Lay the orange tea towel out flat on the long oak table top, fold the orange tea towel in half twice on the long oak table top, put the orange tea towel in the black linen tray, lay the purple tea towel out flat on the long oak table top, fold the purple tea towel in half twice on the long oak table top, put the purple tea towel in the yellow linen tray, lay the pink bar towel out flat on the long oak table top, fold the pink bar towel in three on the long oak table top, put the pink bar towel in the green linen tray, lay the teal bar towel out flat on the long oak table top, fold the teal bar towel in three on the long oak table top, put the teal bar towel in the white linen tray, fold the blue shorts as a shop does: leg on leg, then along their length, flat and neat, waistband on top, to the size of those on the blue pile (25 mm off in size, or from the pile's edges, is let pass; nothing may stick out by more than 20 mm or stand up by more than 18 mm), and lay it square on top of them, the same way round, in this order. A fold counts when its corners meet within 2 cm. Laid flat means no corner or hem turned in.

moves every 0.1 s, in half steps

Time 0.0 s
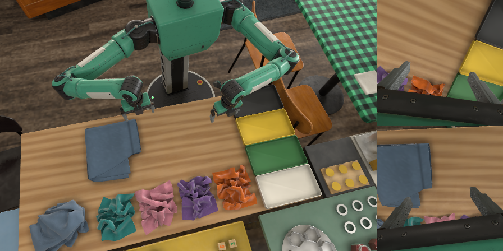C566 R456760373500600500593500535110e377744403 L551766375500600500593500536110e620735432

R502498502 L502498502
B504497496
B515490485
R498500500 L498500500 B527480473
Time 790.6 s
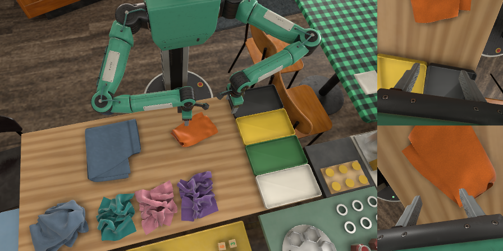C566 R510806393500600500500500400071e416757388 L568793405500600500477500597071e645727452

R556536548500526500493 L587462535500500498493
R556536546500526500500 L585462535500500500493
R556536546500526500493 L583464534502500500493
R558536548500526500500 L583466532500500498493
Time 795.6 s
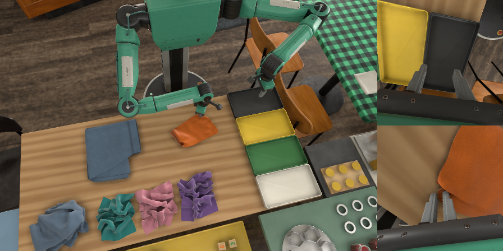C566 R530825406498600493466493406011e440773392 L601779418501600500477500597050e661721488

R496506502502500500497
hold
R496506502500500500497
hold
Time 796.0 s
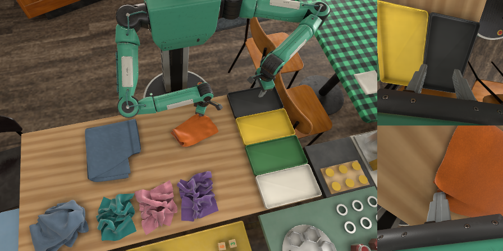C566 R530824406498600493467493406000e440773392 L601779418501600500477500597050e661721488

hold
R496506504502500500500
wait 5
R496498504
R496488504
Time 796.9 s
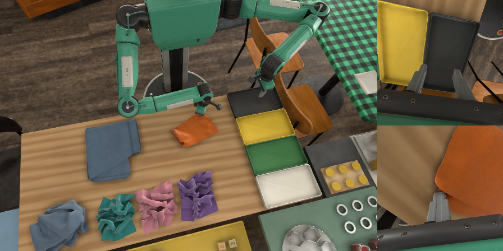C566 R530824406498600494467493406000e440773391 L601780418501600500477500597050e661721488

R498482502
R498480502
R498488504
hold
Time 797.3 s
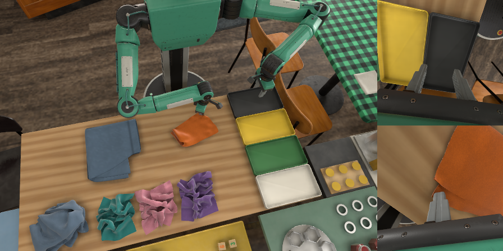C566 R530821407498600494467494406000e440771391 L601779418501600500477500597050e661721488

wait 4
R500498500
hold
hold
hold
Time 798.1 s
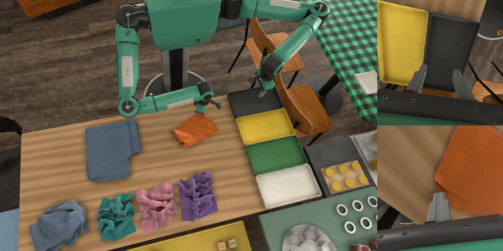C566 R530821407498600494467494406000e440771391 L601779418501600500477500597050e661721488

R498486502502500498540
R500474502506500497540
R498470502508500497540
R498472502508500499533
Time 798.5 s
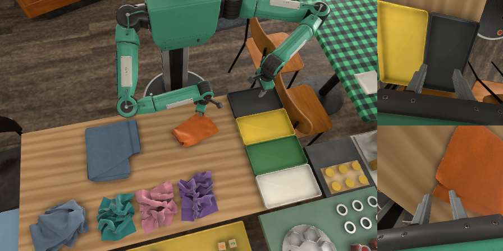C566 R530817407500600498467498406041e439770390 L601779418501600500477500597050e661721488

R498482502504500498500
hold
hold
hold
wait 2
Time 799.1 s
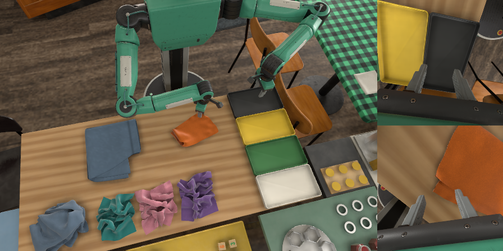C566 R530815407500600500467500406056e439769390 L601779418501600500477500597050e661721488

R494502501500514500493
R490506499500526500500
R488508497500532500493
R488506497500532500500
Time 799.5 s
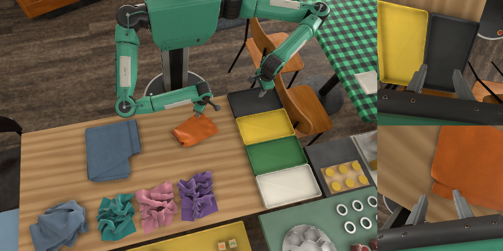C566 R528817406500600500450500414048e438771391 L601779418501600500477500597050e661721488

R488506497500532500500
R486506499500532500500
R486506499500532500500
R488506497500532500500
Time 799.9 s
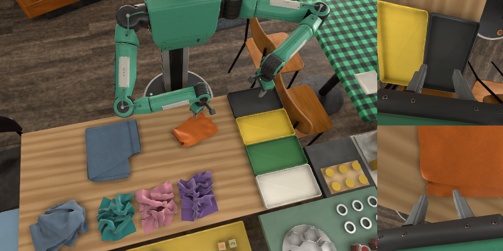C566 R526818405500600500430500428048e435774393 L601779418501600500477500597050e661721488

R488506497500532500500
R488506497500530500500
R488506497500530500500
R488508499500530500500
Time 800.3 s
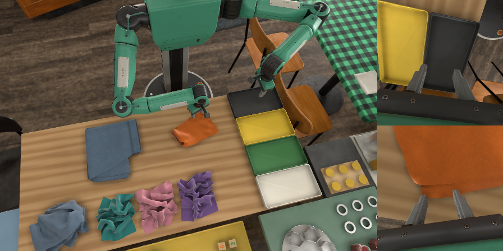C566 R524820405500600500416500446048e433777395 L601779418501600500477500597050e661721488

R492504499500520500500
R496500500
hold
hold
R498508502
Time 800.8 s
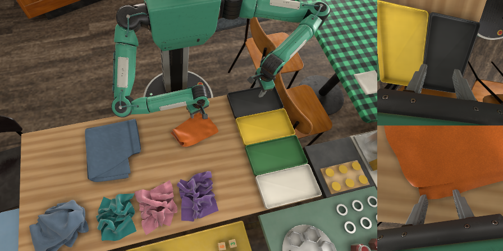C566 R523820404500600501413500451048e432778395 L601779418501600500477500597050e661721489

R498518500
R498522500
R500520502
hold
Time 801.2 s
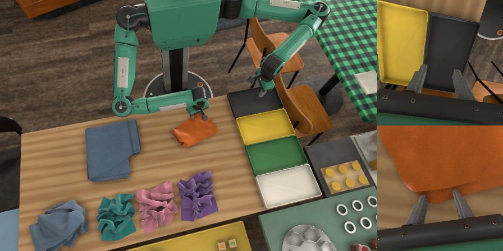C566 R524824404500600500413500451048e432780396 L601779418501600500477500597050e661721488

R498506502
hold
hold
R498506502500500500497
R498506502500500498508
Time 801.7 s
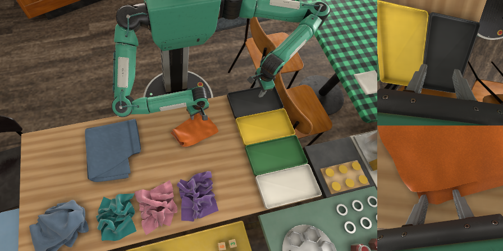C566 R524824404499600500413499451045e432780396 L601779418501600500477500597050e661721488

R498506502502500498497
hold
R498506502500500500497
hold
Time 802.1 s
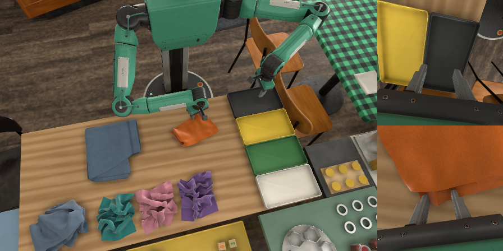C566 R523824404499600500413499451041e432780396 L601779418501600500477500597050e661721488

R500506502502500498497
hold
R498506502500500500497
R498506502500498500500
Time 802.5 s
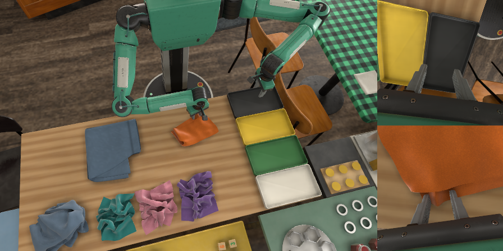C566 R524824404499600500413499451036e432780396 L600779418501600500477500597050e661721488

R498506504500498498497
R498506504502500498500
R498506502502500500497
hold
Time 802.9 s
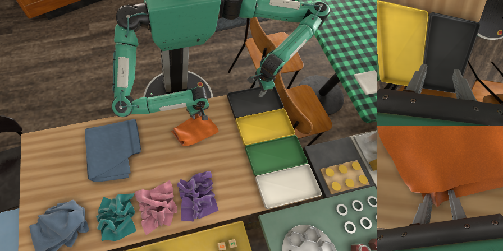C566 R524824404499600500413499451031e432780396 L601779418501600500477500597050e661721488

R498506504500500498497
hold
R498506502502500500497
R498506502502500500500
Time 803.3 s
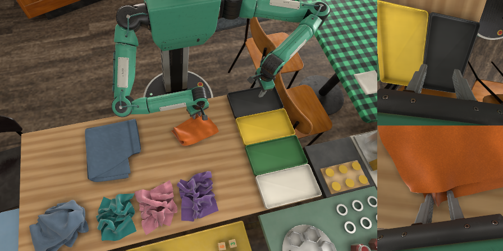C566 R524824404499600500413499451026e432780396 L601779418501600500477500597050e661721488

R498506504500500500497
hold
R498506502502500498497
hold
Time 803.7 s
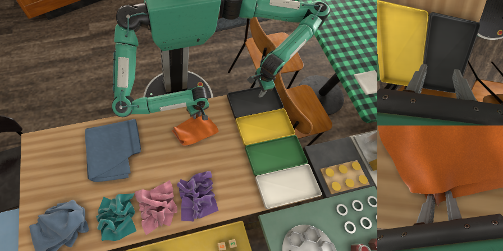C566 R524824404499600500413499451021e432780396 L601779418501600500477500597050e661721488

R498506502500500500497
R498506502500500500500
R500506504502500500497
hold
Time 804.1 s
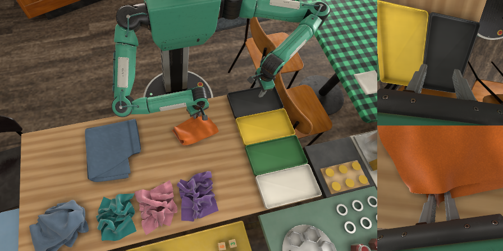C566 R524824404499600500413499451017e432780396 L601779418501600500477500597050e661721488

R498506502500500498497
hold
R498506502500500500497
hold
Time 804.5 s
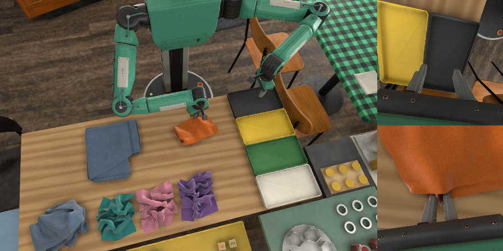C566 R524824404500600500413500451013e432780396 L601779418501600500477500597050e661721488

R498506502502500500497
hold
hold
hold
hold
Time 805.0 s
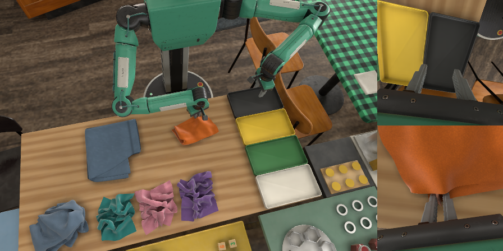C566 R524824404500600500413500451011e432780396 L601779418501600500477500597050e661721488

R496506502500500500496
hold
R496506502500500500497
hold
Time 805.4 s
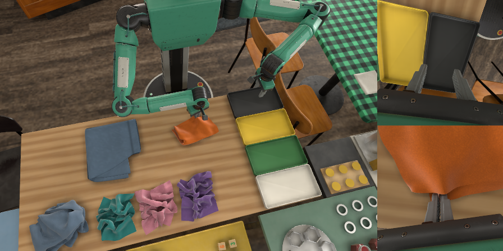C566 R524824404500600500413500451003e432780396 L601779418501600500477500597050e661721488

hold
hold
R496506502502500500497
R494496503
R491476505
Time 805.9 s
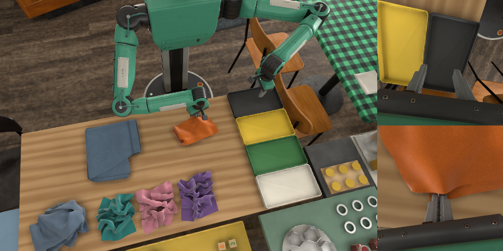C566 R523824404500600501413500451003e432780396 L601780418501600500477500597050e661721488

R491458505500500500504
R493450507e502472484
R493450505e502456476
R494450503e501444470
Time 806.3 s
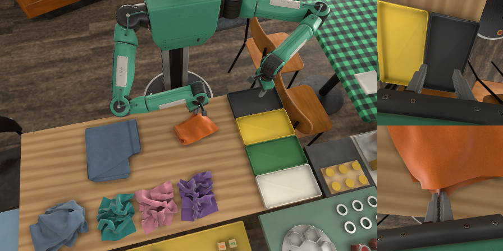C566 R522813405500600500413500451003e431774393 L601779418501600500477500597050e661720488

R494452503e501440468
R493450505e503448474
R493450505e502456480
R494452503e502448478
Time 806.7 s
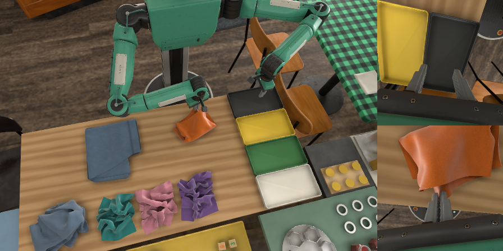C566 R521803406500600500413500451003e431763387 L601779418501600500477500597050e661720488

R496464502e502454482
R496482502
hold
hold
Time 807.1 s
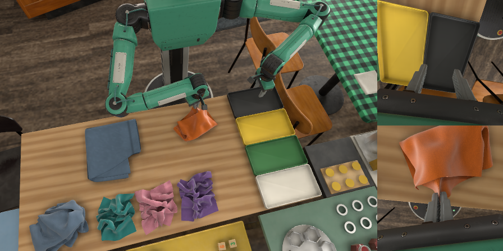C566 R521800406500600501413500451003e431757385 L601779418501600500477500597050e661720488

hold
hold
hold
hold
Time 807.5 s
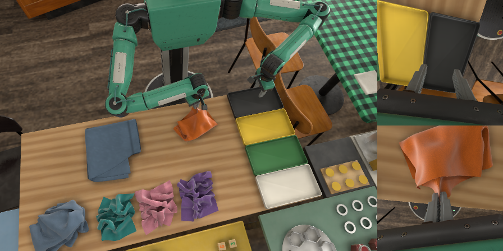C566 R521800406500600501413500451003e431757385 L601779418501600500477500597050e661720489

hold
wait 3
R498492502 L498492502
R498482502e502482500 L498482502e498486496
R498468500e502466500 L498468502e498470496
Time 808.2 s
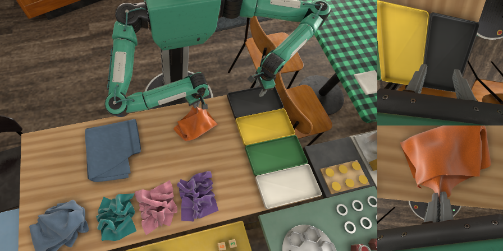C566 R521797406500600501413500451003e431755385 L601777418501600500477500597050e661719489

R498456500e502458500 L496456502e498458496
R498446502e502454498 L496446502e498456496
R498450502e502454498 L498448502e500458496
R498456502e502458500 L498456502e500460498
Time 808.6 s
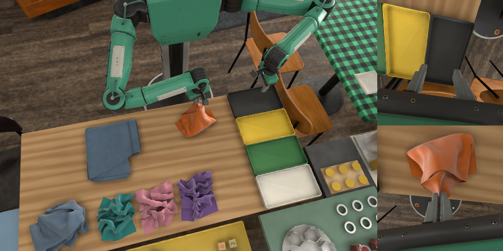C566 R521787406500600501413500451003e432746385 L601767418501600500477500597050e661710489

R498456502e502460500 L498456502e500460496
R498458502e502460500 L498458500e498460496
R498460502e500462500 L498460500e498462496
R498462502e500462500 L498460502e500462496
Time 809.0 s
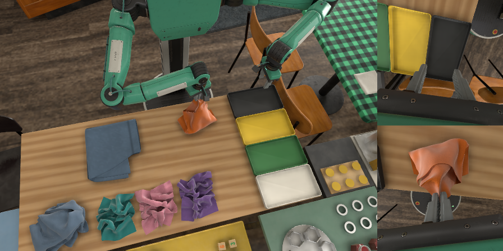C566 R521778406500600501413500451003e432737385 L601758418501600500477500597050e661701488

R498462502e500462500 L498460502e500462498
R496462502e500462500 L498460502e500462496
R496464502e500466502 L498464502e500466496
R498464502e500464502 L496464502e500464496
